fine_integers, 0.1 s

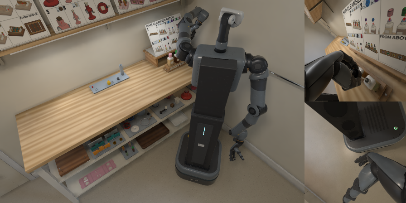R -119 -299 467, -80 -39 -46, 23 52 -82, 96, tips 17 -13 122, 29 106 123, 6 107 125, -18 107 121. L 650 270 1093, 0 0 -100, 55 -84 0, 24, tips 16 -26 123, 25 -66 124, 6 -66 124, -14 -42 56. Base. Camera -986 27 1896, 65 28 -70, 32 -94 -8
-11895,-29859,46670,-7979,-20650,9781,9600,1687,-1266,12195,2906,10597,12349,560,10690,12459,-1797,10681,12107,65032,27020,109324,-30105,-8953,-20,2366,1610,-2598,12309,2527,-6622,12431,560,-6606,12426,-1353,-4247,5620,0,0,0

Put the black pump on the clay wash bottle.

-11898,-29850,46684,-7979,-20646,9787,9600,1683,-1259,12197,2905,10593,12350,560,10685,12460,-1797,10676,12109,65100,27014,106142,-30110,-8963,-35,894,1704,-3839,12013,2479,-5894,12275,560,-6031,12227,-1340,-4252,5613,0,0,-1
